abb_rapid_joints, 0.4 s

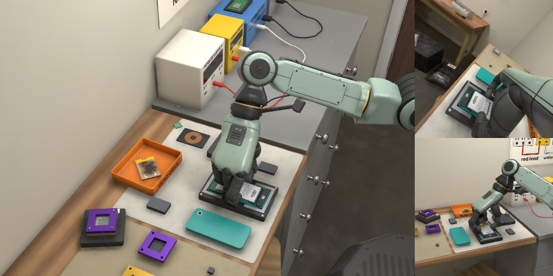R joints -5 15 92 35 -94 -62, 556 171 18, -5 1 -100, 26 96 0, 23, tips 23 27 129, 23 84 131, 8 55 75, -13 52 68. Torso joints 655. Base. Camera 495 897 835, 13 -73 -68, -98 -18 0
MoveAbsJ [-5.4,14.5,92.4,35.2,-93.8,-61.8], vmax, fine, tool0;
g_MoveTo 23.1;
Set_thumb [22.6,27.0,129.4];
Set_index [22.6,83.8,130.9];
Set_middle [8.2,54.5,75.3];
Set_ring [-13.5,52.0,67.7];
Set_torso [654.9];
Set_base [0.0,0.0,0.0];

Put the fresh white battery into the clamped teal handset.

MoveAbsJ [-5.6,14.3,92.2,35.1,-93.5,-61.7], vmax, fine, tool0;
g_MoveTo 8.1;
Set_thumb [23.4,41.0,124.5];
Set_index [24.8,69.8,125.6];
Set_middle [8.2,54.5,75.2];
Set_ring [-13.5,52.1,67.7];
Set_base [0.1,0.0,0.0];
